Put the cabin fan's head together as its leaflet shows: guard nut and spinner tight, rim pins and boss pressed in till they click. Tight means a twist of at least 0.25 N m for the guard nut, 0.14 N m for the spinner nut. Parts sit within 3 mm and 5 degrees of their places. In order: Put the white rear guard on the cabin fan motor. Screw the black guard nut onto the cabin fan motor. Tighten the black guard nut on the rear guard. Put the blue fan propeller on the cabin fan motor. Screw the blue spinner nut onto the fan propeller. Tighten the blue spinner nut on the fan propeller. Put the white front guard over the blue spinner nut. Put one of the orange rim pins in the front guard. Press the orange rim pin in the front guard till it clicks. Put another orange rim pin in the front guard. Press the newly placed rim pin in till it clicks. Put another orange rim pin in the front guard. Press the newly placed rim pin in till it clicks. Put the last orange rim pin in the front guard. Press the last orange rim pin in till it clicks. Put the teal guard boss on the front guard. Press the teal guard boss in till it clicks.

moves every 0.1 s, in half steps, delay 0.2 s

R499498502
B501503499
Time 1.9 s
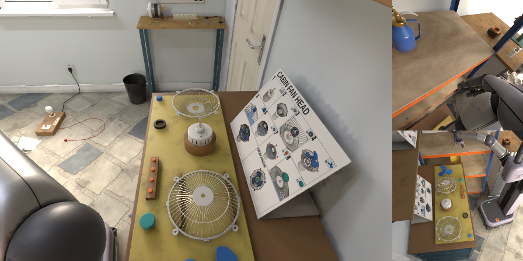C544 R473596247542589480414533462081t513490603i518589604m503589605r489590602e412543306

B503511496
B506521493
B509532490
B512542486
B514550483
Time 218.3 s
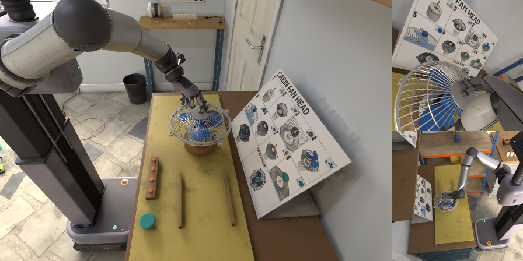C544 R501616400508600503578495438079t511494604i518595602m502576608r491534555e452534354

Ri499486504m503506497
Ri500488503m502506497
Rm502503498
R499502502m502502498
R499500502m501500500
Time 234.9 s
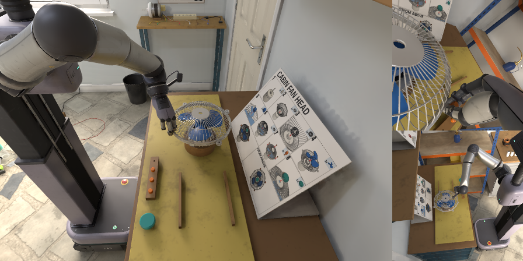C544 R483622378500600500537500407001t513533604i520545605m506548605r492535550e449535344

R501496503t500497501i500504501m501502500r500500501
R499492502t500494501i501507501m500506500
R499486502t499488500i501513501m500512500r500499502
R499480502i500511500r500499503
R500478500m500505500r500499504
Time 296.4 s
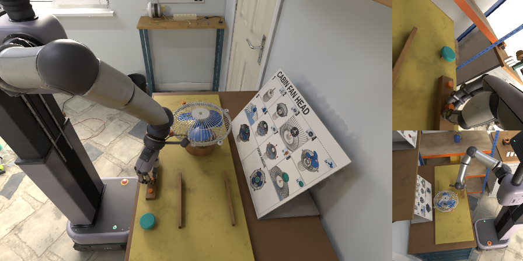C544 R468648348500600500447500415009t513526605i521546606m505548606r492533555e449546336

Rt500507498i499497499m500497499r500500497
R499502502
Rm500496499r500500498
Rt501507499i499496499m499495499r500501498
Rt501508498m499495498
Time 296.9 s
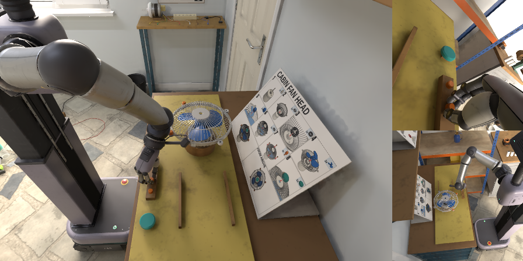C544 R468648348500600500447500415007t513528604i520547606m506548605r492534552e450546336

Rr500501498
hold
R499496502r500501498
R499486502
R502470504
R510454509497496501500
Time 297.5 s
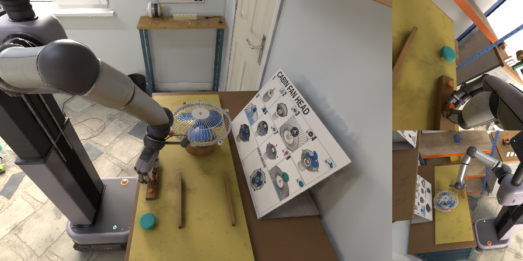C544 R468648348500600500447500415007t513528605i520547606m505547605r492535549e449546336

R524440518498492499500
R540432527500484500500
R554424534500480500500
R565418539500476500500
R570414542500474500500
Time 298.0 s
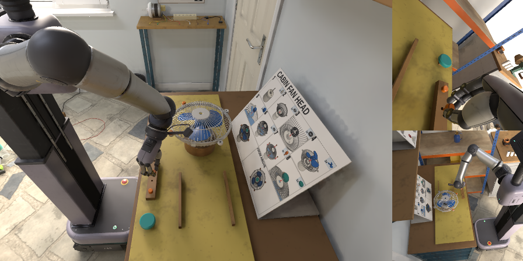C544 R472638351500600500451500413007t513528605i520547606m505547605r492535548e448540337

R572414546500474500500
R572414546500474500500
R572414546498472499500
R572414546498472499500t499508498m500496499
R572414546500472500500
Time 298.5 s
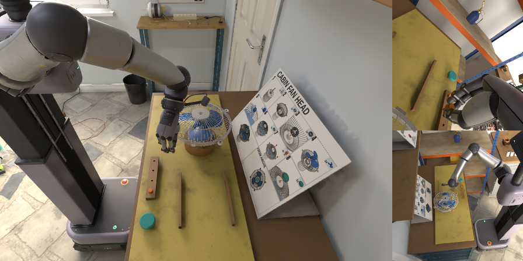C544 R489618361500600500470500405007t513528605i520547606m505547605r492535548e448532345

R576424551500470500500
R582440558500466500500
R585462567498460499500
R590480575498454499500
R587496582499448497500
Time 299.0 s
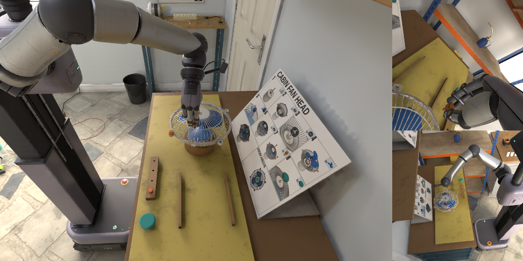C544 R504603370500600500490500400007t512528605i520547606m505547606r492535548e450530354

R581508588501444498500
R569522595501440498500
R556536596500438500500
R546548593499440497500
R538552586501444498500
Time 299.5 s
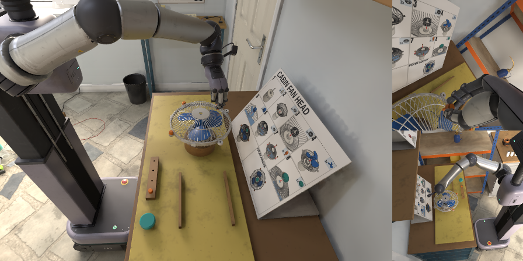C544 R522602388500600500528500404007t512528605i520547606m505547606r492535548e456537369

R530552573501452498500
R522550556501464498500
R513544535501476498500
R505536518
R501524506
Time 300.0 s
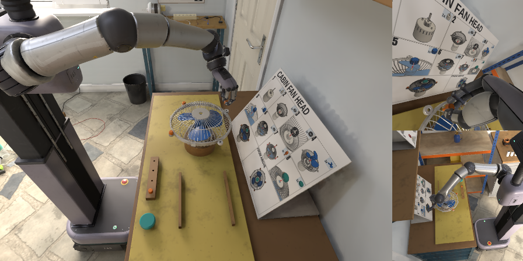C544 R531613406500600499563500422007t512528605i520547606m505547606r492535548e459546378

hold
hold
hold
hold
R498500503
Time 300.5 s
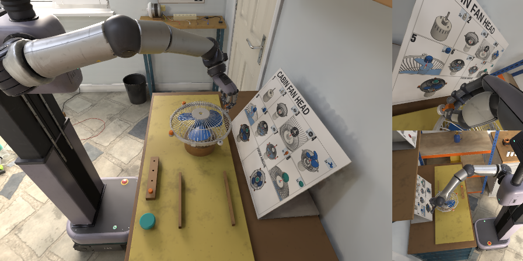C544 R532618408500600500567500426007t512528605i520547606m505547606r492535548e460549379

R499502502
R497502501
R498502499t501508498m500495497
R497502498
hold
R497502498
R498502499
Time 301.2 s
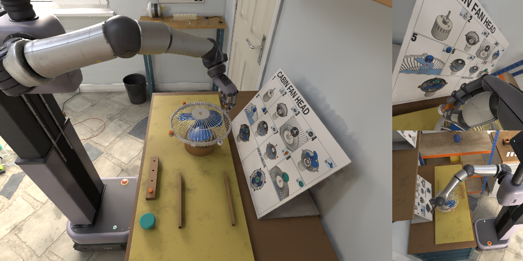C544 R532619408500600500567500426007t513528605i520547606m505547606r492535548e460549379

R499504502
hold
hold
hold
R497504501
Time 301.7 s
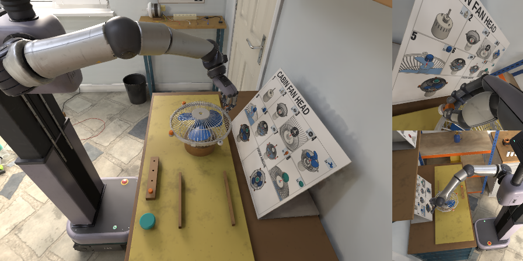C544 R532620407500600500567500426007t513528605i520547606m505547605r492535548e460550379

R497506501
R497510501
R499510502
R499508502
hold
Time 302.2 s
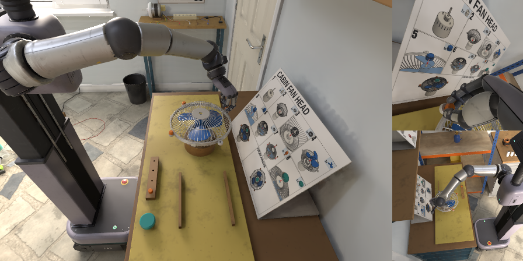C544 R532621407500600500567500426006t513528605i520547606m505547605r492535548e460550379

hold
Rt500506498i500497499m500497499
R498502503t500502500i500499500m500499500
R498496503t500499500i500501500m500501500
R499492502t500498500i500502500m500502500
R497484501t500497500i500504500m500503500
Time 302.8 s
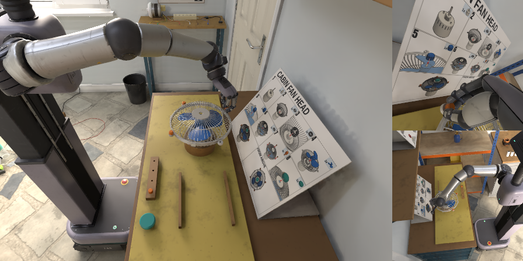C544 R532621407500600500567500426007t513528605i520547606m505547605r492535548e460551380

R498478499t500495500i500504500m500504500
R502478497t500493500i499510500m500509500r500499503
R506484492t500496500i499508500m500507500r500499504
R511490488i500505500r500498505
R512494486r500499504
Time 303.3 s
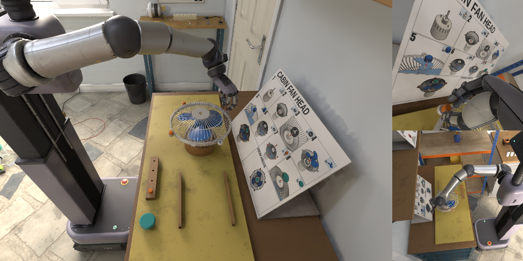C544 R532619407500600500567500426018t513523605i520553606m505553605r492535549e460549379

R511498488r500500503
R507498490r500500502
hold
hold
hold
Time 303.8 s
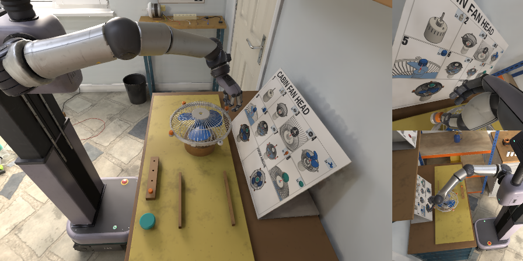C544 R535618404500600500567500426025t513520605i520558606m505557606r492534555e460550378

hold
hold
hold
R496498502
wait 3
R499500502
R499502502
R499506502
R497510501
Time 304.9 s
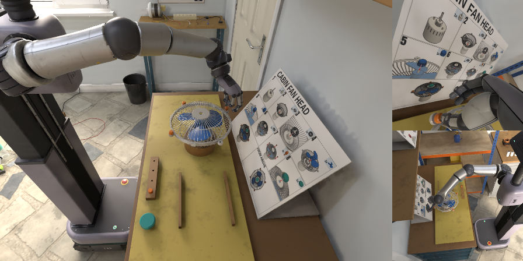C544 R535618404500600500567500426025t513520605i520558606m505557606r492534555e460550378

R497510501
R497512501
R497514501
R498518499499500502500
Rt499502499i500500499
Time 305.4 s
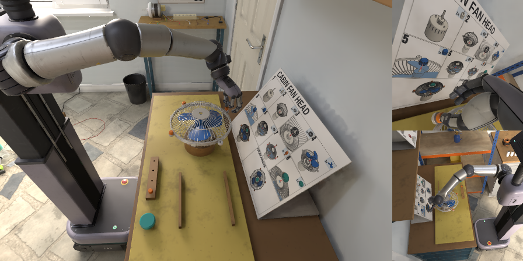C544 R535619404500600500567500426025t513520605i520558606m505557606r492534555e461551378

hold
hold
hold
hold
R500516500
